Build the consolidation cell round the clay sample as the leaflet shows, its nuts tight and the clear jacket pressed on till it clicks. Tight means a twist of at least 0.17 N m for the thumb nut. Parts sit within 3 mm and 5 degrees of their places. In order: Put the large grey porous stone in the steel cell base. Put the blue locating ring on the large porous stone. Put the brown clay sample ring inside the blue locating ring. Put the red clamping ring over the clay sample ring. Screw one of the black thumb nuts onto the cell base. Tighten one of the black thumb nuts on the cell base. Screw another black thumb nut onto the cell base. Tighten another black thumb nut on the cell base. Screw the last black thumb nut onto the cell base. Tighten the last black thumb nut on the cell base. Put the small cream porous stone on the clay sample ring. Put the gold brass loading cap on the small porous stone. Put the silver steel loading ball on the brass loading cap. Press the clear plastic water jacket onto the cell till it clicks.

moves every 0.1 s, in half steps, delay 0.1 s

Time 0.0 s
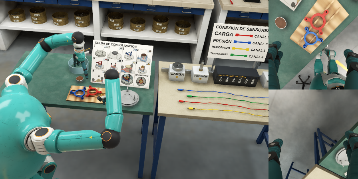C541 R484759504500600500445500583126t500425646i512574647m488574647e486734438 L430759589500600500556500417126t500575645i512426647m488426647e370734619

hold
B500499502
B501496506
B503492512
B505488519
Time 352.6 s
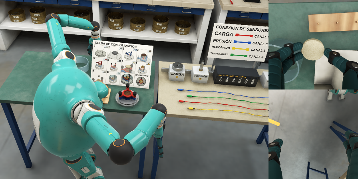C541 R539771460500600500458500591126t500425646i512574647m488574647e499703398 L440788679498600501599502487042t500530646i512471647m488471647e381704643

hold
hold
hold
L500496500
L500488500
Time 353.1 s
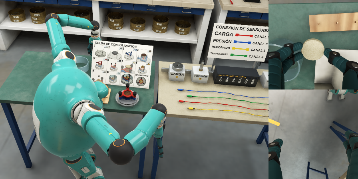C541 R539771460500600500458500591126t500425646i512574647m488574647e499703398 L440787679498600501599503487042t500530646i512471647m488471647e381704643

L498478501
L496470501
L496460501
L496450501
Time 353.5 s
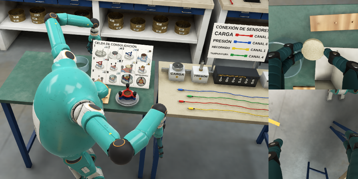C541 R539771460500600500458500591126t500425646i512574647m488574647e499703398 L440782679498600501599502486042t500530646i512471647m488471647e380703642

L497440502
L497432502
L498430501
L498430501
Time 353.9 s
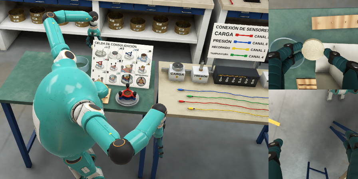C541 R539771460500600500458500591126t500425646i512574647m488574647e499703398 L439768679498600501599502486042t500530646i512471647m488471647e377700640

L499428498
L503430493
L505430489
L507430485
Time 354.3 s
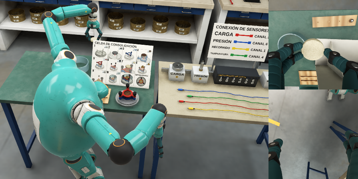C541 R539771460500600500458500591126t500425646i512574647m488574647e499703398 L439753679498600501599502487042t500530646i512471647m488471647e377699639

L508430480
L512434475
L518442466
L522450458
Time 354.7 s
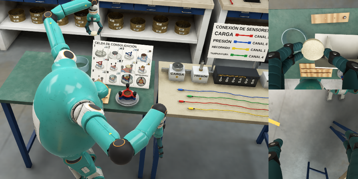C541 R538771460500600500458500591126t500425646i512574647m488574647e499703398 L441738674498600501599502487042t500530646i512471647m488471647e378699640

L529462451
L539472447
L542478444498502501500
L542484444
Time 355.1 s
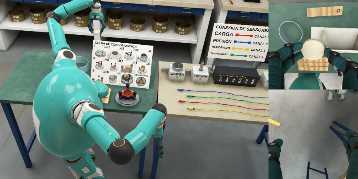C541 R538771460500600500458500591126t500425646i512574647m488574647e499703398 L448730663498600501599502486042t500530646i512471647m488471647e382700642

L542490444
L542496444e535504512
L543500443
L543502443499500498500
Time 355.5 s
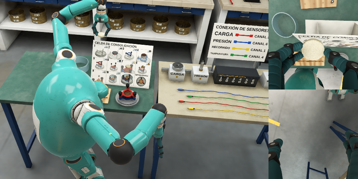C541 R539771460500600500458500591126t500425646i512574647m488574647e499703398 L457728650497600501599503486042t500530646i512471647m488471647e391702646

L541508443
L541510443
L542514444
L545516445
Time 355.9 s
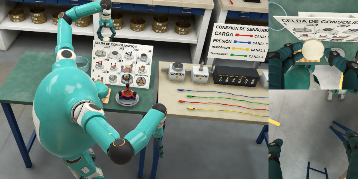C541 R538771460500600500458500591126t500425646i512574647m488574647e499703398 L467730638498600501599502486042t500530646i512471647m488471647e400703648

L543518443497502499500
L542516444e548500503
L539518444
L538520442e547498497
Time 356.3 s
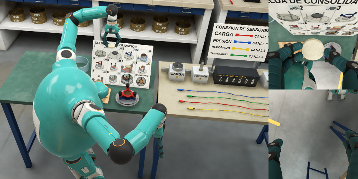C541 R539771460499600500458500591126t500425646i512574647m488574647e499703398 L476734626498600500599502485042t500530646i512471647m488471647e411704650

L535522442
L535526445
L535538445
L533532443
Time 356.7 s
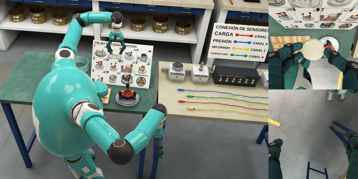C541 R538772460499600500458500591126t500425646i512574647m488574647e500703397 L484739613497600499599503485042t500530646i512471647m488471647e422705649

L533534446
L531538450
L531542450
L532544451
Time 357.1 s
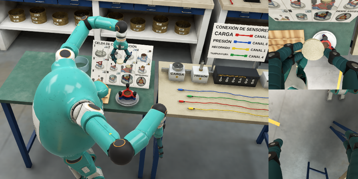C541 R538771460500600500458500591126t500425646i512574647m488574647e499703397 L491747601498600500599502485042t500530646i512471647m488472647e434708647

L531548454e547514487
L528548456
L526550460
L525552463
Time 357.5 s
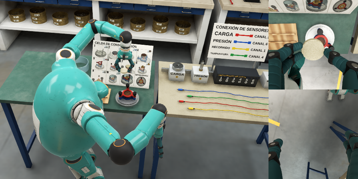C541 R539771460500600500458500591126t500425646i512574647m488574647e500703398 L497758591497600500599502485042t500530646i512471647m488472647e445712644

L525556466
L526558467
L522562475
L515564480
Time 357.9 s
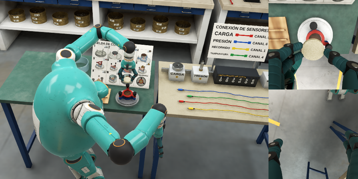C541 R539771460500600500458500591126t500425646i512574647m488574647e499703397 L503771584497600499599502485042t500530646i512471647m488472647e454718640

L506562488
L501554497
L498544501
L498534501
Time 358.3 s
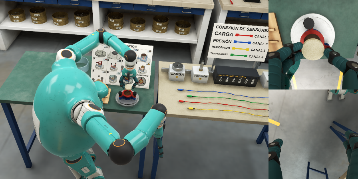C541 R539771460500600500458500591126t500425646i512574647m488574647e499703397 L504783582498600499599502485042t500530646i512471647m488472647e457725639

L500524500
L500516500
hold
hold
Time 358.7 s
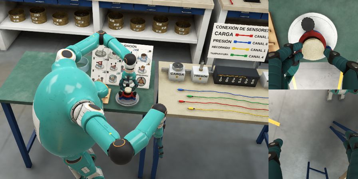C541 R539771460500600500458500591126t500425646i512574647m488574647e499703397 L504788582498600499599502485042t500530646i512471647m488472647e457729639

hold
L498502501
L496506501
L494508499
L497508499
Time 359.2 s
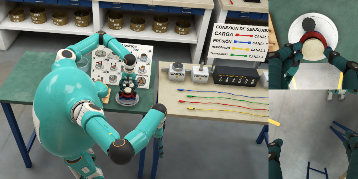C541 R539771460500600500458500591126t500425646i512574647m488574647e499703397 L504789582498600499599502485042t500530646i512471647m488472647e457729639

L500508500
L500508500
L500508500
L500506500
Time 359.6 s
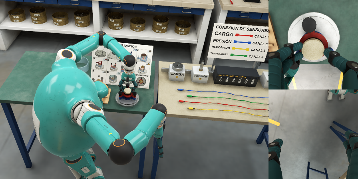C541 R539771460500600500458500591126t500425646i512574647m488574647e499703397 L503791582498600499599502485042t500530646i512471647m488472647e456730640

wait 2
L500500500
L500502500
L500504500
L500504500
